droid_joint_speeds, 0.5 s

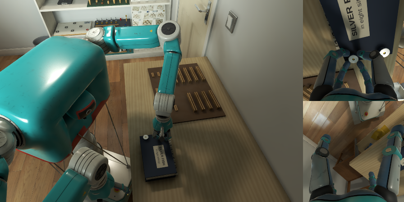R joints 67 68 -54 137 93 -96 54, 321 -241 900, -1 -2 -100, 88 48 -2, 126, tips 0 -72 123, 95 0 110, 0 72 123, -95 0 110. L joints 99 38 -98 104 96 -65 143, 415 82 820, -1 0 -100, -51 -86 1, 27, tips 0 20 123, 21 0 123, 0 -20 123, -21 0 123. Torso joints 366. Base. Camera 526 -369 1549, -22 64 -74, 94 33 0

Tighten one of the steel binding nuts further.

[0.00, 0.00, 0.00, 0.00, 0.00, 0.00, 0.00, 0.00, 0.000, 0.000, 0.000, 0.000, 0.000, 0.000, 0.000, 0.000, 0.000, 0.000, 0.000, 0.000, 0.00, 0.00, 0.00, 0.00, 0.00, 0.00, 0.00, 0.97, 0.000, -0.045, -0.024, -0.057, 0.000, -0.034, 0.000, 0.059, -0.037, 0.059, 0.000, -0.036, 0.000, 0.000, 0.000, 0.000]
